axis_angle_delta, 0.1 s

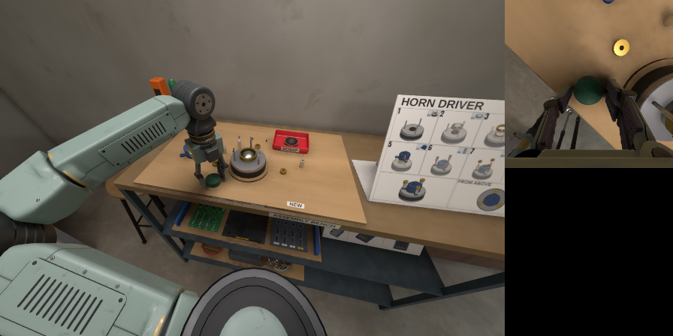R 597 134 39, 0 0 -100, 65 -76 0, 59. Base. Camera 237 1 436, 71 1 -70, 2 -100 0

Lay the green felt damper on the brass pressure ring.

position: 0.0 0.0 0.0; gripper: 4.2
base: 0.0 0.0 0.0
